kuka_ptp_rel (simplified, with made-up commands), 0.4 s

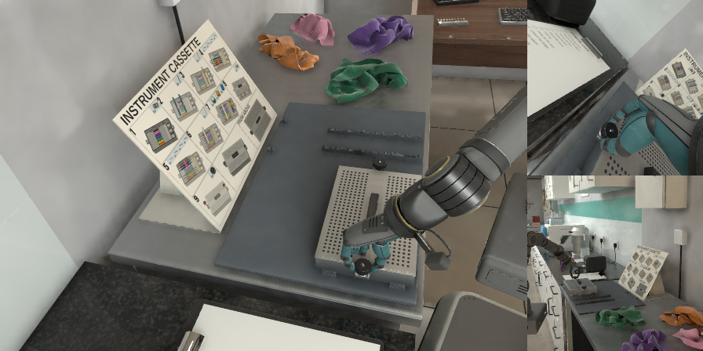R joints -49 14 15 104 -44 44 73, 335 386 62, 0 0 -100, 96 29 0, 13, tips 11 20 104, 16 55 106, 5 38 59. Torso joints 481. Base. Camera 189 779 642, 48 -57 -67, -82 -56 -11

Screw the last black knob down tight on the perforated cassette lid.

GRIP(18.4)
SET_thumb({thumb_x -1.5, thumb_y -16.1, thumb_z 3.1})
SET_index({index_x -4.0, index_y 15.9, index_z 3.2})
